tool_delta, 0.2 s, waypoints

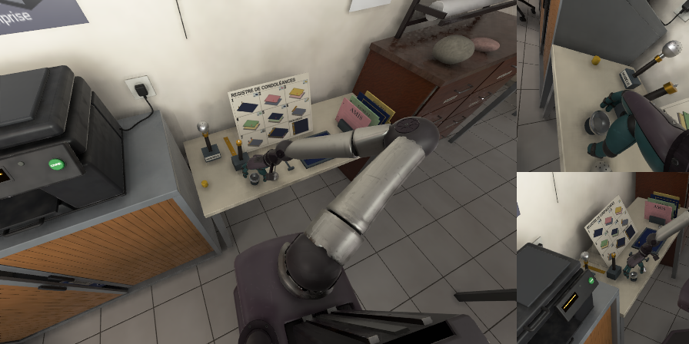R -15 734 477, 0 100 0, -95 0 32, 73, tips 15 2 124, 24 91 125, 6 91 126, -10 40 66, -22 39 60. Camera 777, 0 82 57, 100 0 0

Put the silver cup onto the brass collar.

R502501500500500500490t500505500i500495500m500495500r500500500l500500500
